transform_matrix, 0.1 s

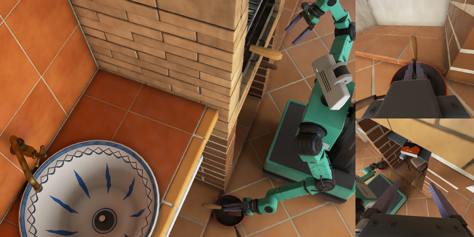R 295 -275 637, 46 46 -76, 59 -80 -13, 80. L 323 453 98, 86 30 -42, 34 -94 1, 7. Camera 168 1006 2136, 26 -40 -88, -91 -41 -8
right matrix: 0.669 0.586 0.457 0.295 0.384 -0.799 0.463 -0.275 0.636 -0.134 -0.760 0.637; gripper: 0.080
left matrix: 0.391 0.341 0.855 0.323 0.156 -0.940 0.304 0.453 0.907 0.015 -0.420 0.098; gripper: 0.007

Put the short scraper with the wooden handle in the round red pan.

right matrix: 0.669 0.586 0.457 0.295 0.384 -0.799 0.462 -0.275 0.636 -0.133 -0.760 0.637
left matrix: 0.387 0.350 0.853 0.325 0.152 -0.937 0.315 0.452 0.910 0.008 -0.415 0.076; gripper: 0.000
